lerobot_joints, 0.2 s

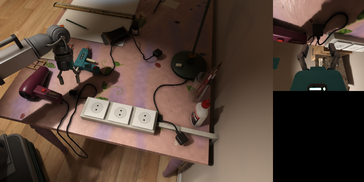R joints -101 115 115 -22 -105 122, -3 661 88, 41 -19 -89, 42 91 0, 54. Torso joints 523. Camera 538 642 761, -45 29 -85, 53 85 1
{"j1.pos": -100.7, "j2.pos": 115.0, "j3.pos": 115.0, "j4.pos": -22.2, "j5.pos": -105.1, "j6.pos": 122.3, "grip.pos": 77, "t1.pos": 522.9}

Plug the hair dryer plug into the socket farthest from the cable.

{"j1.pos": -100.1, "j2.pos": 112.1, "j3.pos": 112.1, "j4.pos": -22.2, "j5.pos": -105.1, "j6.pos": 122.1, "grip.pos": 77, "t1.pos": 522.9}
